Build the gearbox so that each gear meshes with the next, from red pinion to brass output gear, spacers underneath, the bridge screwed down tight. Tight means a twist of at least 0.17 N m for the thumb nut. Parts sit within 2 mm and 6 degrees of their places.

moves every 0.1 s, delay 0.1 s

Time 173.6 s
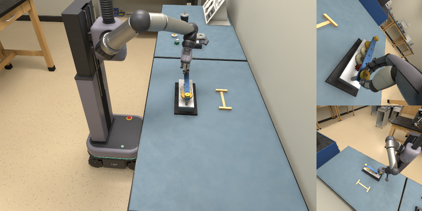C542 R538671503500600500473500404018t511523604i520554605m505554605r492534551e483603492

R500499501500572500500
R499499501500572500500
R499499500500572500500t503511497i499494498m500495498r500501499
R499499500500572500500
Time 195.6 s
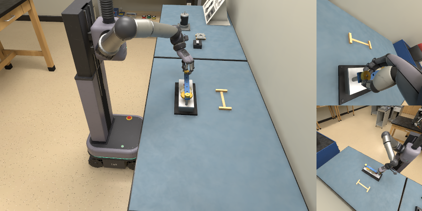C542 R538672503500600500559500419016t505525603i520552604m504555605r491535549e468603475

R499499499500526500500t514528488
R499499501500521500500
R500499501
Rt515528488i497488495m501489495r500501499
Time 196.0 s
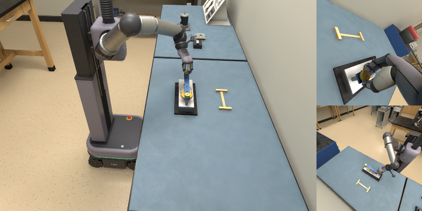C542 R538672503500600500535500406014t505526603i520552605m504553604r491536547e473602480

hold
R500499501500502500500t517528488
hold
Rt518529487i498487495
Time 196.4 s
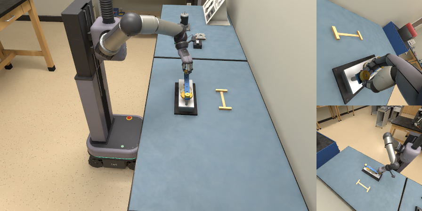C542 R538672503500600500533500406015t505525603i520553604m505553604r491537546e473601481

Rt513522492i498490497m499491496
Rt505508498i499497499m500497499
Rt498500500i500501500m500501500
Rt497499500i500502500m500501500
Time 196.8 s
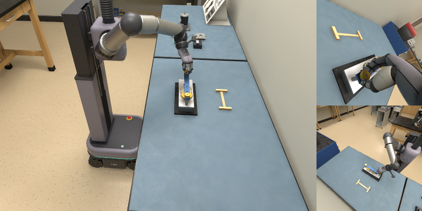C542 R538672503500600500532500405017t507524604i520554605m505555605r491537546e474601481

Rt499498500i500503500m500502500
Rt500497499i500504500m500503500
Rt504494500i500506500m500506500r500499504
Rt505495500i500504500m500504500
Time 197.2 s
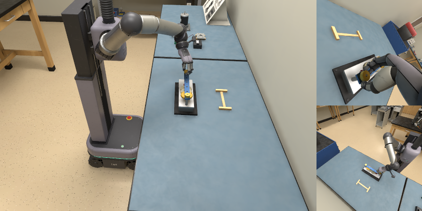C542 R538672503500600500532500405024t505521603i520557605m505557605r491537547e474601482

Rt505497501r500499504
Rt504500501r500499504
Rr500499504
R499495501r500499504
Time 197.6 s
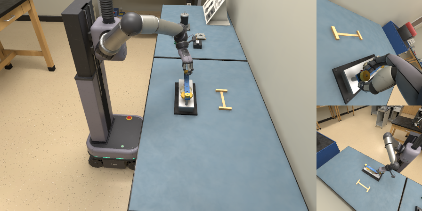C542 R538672503500600500532500405031t511517604i520561605m505561605r491535552e474601482

R499486501
R497478501501501496500
R492472502503502491500
R487471502504503486500t501491500i500509501m500509501
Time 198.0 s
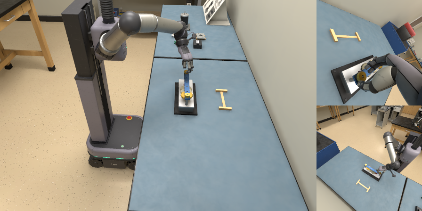C542 R538667503502600501531500405030t512518605i520561605m505561605r491534555e472600481

R484471501506504481500t501485500i500515501m500515501e468498479
R482472501506504479500t500487500i500513500m500513500e467504475
R482474502506505478500e470510473
R482474502506505478500e474515473
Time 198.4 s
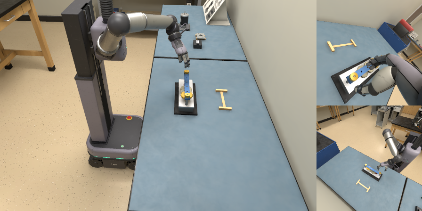C542 R533657503524597507527500404057t513505605i520574606m505574605r491534555e462599475

R482475502506505478500e477519473
R483476502505505479500e481521475
R484479502504504480500e486521479
R487482502503504484500e491518484
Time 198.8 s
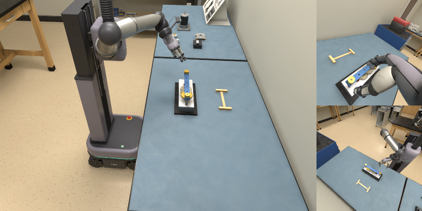C542 R528649503548587511522500402060t512503605i520576605m505576605r491534555e454605466

R491487502502503488500e495514488
R495492502502502492500e498510493
R497496501
R499498501
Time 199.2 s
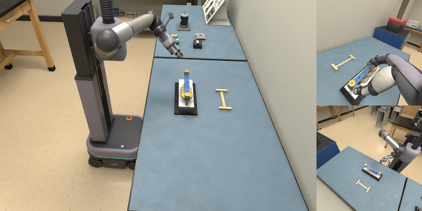C542 R525645504560579511519500402060t512503605i520576605m505576605r491534555e451610461

hold
hold
hold
hold
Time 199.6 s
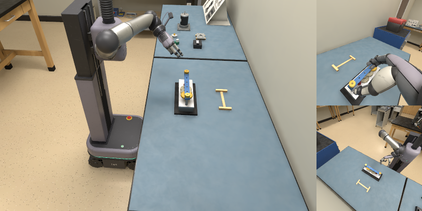C542 R525644504561579512518500402060t512503605i520576605m505576605r491534555e451611461

hold
hold
hold
hold
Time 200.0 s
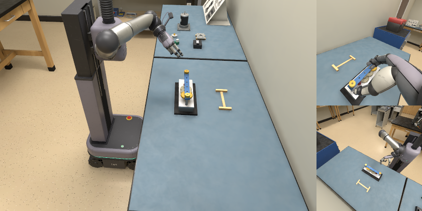C542 R525644504561579512518500402060t512503605i520576605m505576605r491534555e451611461

done
